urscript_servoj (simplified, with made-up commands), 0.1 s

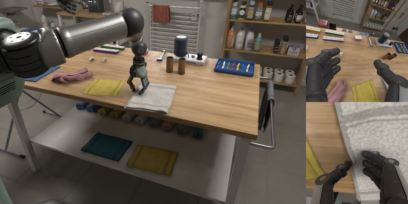R joints 102 37 -126 74 -63 20 -146, 620 -315 867, -1 7 -100, 9 -99 -7, 24, tips 0 -22 145, 23 20 147, 0 20 147, -23 20 147. L joints 137 24 -124 97 -42 -8 -105, 737 78 1246, 81 -20 -55, -10 -97 20, 76, tips 0 48 145, 23 -46 147, 0 -46 147, -23 -46 147. Torso joints 720. Camera -398 -818 1466, 80 32 -51, 37 -93 -1
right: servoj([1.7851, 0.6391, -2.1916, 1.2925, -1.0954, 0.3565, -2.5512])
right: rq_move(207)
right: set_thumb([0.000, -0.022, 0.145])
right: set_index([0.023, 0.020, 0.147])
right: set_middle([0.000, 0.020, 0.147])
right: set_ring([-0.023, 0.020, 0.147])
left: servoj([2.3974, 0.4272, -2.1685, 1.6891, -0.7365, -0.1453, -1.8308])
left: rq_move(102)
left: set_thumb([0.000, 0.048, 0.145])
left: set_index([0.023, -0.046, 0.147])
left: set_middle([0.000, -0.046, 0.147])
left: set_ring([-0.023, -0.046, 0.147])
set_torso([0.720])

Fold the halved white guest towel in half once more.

right: servoj([1.7547, 0.6972, -2.1678, 1.2226, -1.0488, 0.5031, -2.6423])
right: rq_move(230)
right: set_thumb([0.000, -0.016, 0.145])
right: set_index([0.023, 0.015, 0.147])
right: set_middle([0.000, 0.014, 0.147])
right: set_ring([-0.023, 0.015, 0.147])
left: servoj([2.3967, 0.4270, -2.1689, 1.6875, -0.7361, -0.1445, -1.8317])
left: set_index([0.023, -0.045, 0.147])
left: set_middle([0.000, -0.045, 0.147])
left: set_ring([-0.023, -0.045, 0.147])
